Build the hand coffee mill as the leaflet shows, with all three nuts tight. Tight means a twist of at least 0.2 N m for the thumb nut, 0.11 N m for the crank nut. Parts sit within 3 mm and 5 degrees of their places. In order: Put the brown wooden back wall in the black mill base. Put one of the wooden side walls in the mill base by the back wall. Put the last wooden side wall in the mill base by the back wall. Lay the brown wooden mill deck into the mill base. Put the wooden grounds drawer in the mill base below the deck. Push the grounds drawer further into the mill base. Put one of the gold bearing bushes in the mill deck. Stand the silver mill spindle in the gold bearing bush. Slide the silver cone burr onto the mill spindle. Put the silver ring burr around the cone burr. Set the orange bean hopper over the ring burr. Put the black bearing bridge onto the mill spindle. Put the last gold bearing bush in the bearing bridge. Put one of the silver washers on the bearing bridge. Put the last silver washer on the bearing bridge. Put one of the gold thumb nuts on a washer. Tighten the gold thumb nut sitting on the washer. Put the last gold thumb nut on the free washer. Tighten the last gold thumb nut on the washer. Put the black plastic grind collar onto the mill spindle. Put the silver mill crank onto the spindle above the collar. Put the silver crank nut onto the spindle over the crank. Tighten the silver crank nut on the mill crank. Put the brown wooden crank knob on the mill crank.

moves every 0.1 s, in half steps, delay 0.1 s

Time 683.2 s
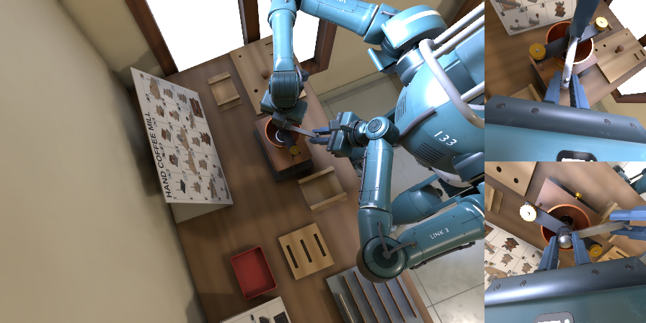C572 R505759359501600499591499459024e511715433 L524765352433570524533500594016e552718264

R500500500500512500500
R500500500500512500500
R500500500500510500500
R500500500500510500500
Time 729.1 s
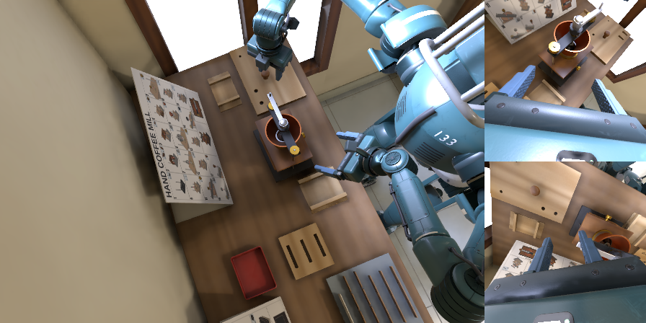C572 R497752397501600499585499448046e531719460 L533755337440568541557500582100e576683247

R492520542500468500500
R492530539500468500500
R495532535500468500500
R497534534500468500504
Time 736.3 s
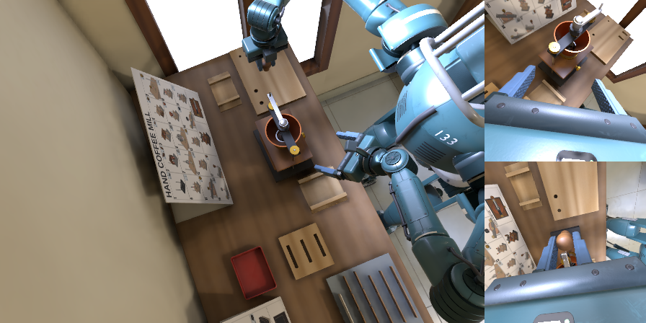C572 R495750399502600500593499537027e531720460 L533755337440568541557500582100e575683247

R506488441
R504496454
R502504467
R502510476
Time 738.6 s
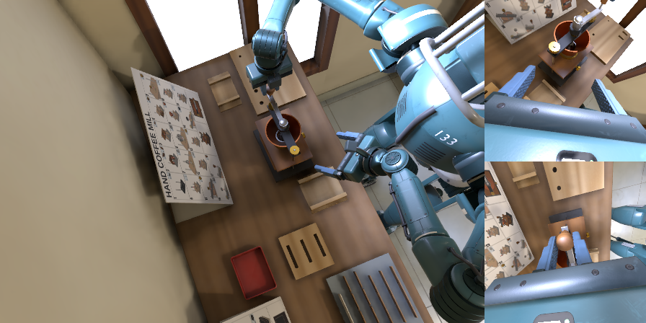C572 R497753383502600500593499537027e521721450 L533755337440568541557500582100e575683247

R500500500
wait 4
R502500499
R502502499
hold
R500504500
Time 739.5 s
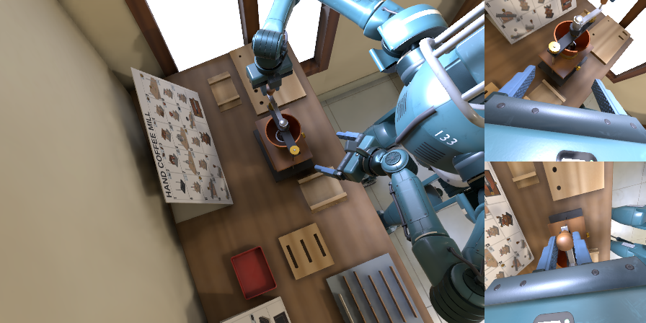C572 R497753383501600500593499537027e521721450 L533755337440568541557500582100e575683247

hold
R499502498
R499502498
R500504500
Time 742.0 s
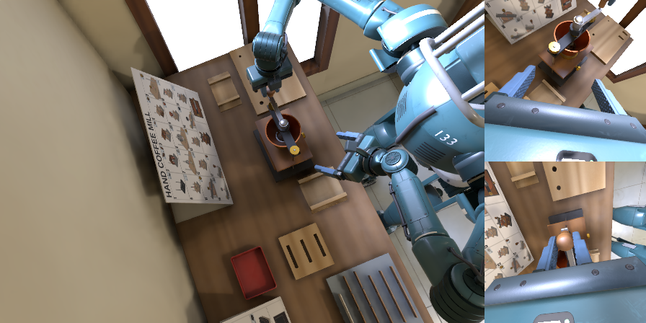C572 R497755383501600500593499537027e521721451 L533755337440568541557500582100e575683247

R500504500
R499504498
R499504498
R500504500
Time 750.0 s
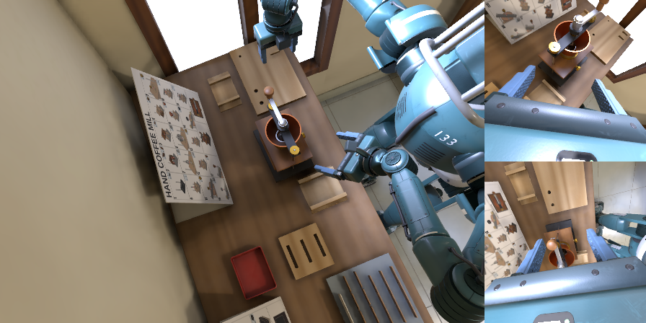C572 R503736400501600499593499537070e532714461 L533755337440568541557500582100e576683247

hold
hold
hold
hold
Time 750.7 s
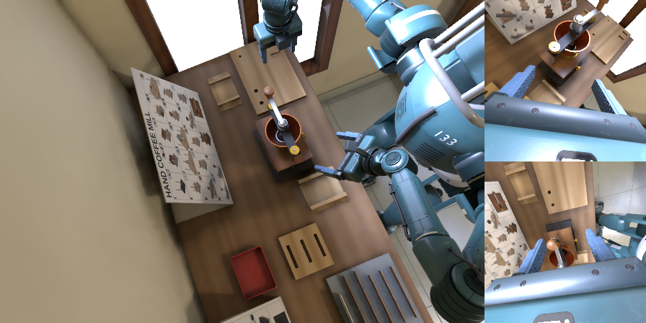C572 R503736400501600499593499537070e532714461 L533755337440568541557500582100e576683247

done
